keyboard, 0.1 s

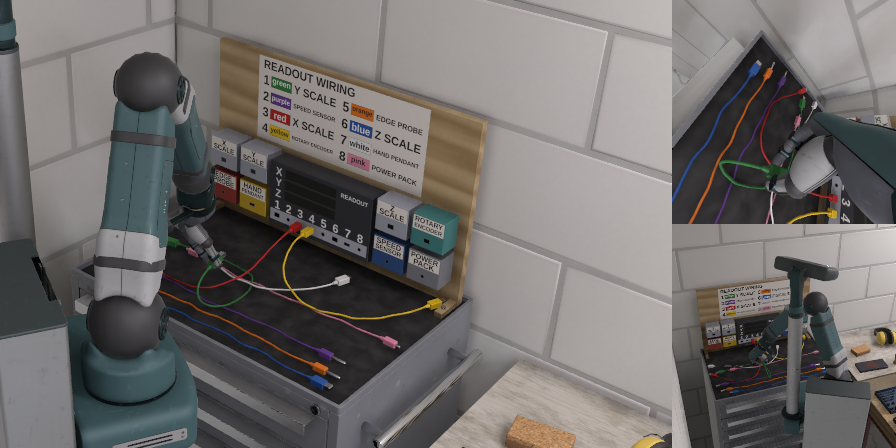R -179 1030 1711, 43 90 -5, -47 27 84, 7, tips 12 21 125, 20 45 119, 5 40 64. Base. Camera 1118, 3 48 88, 100 -6 0

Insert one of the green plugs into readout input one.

> r1 w7 i1 q1 x7
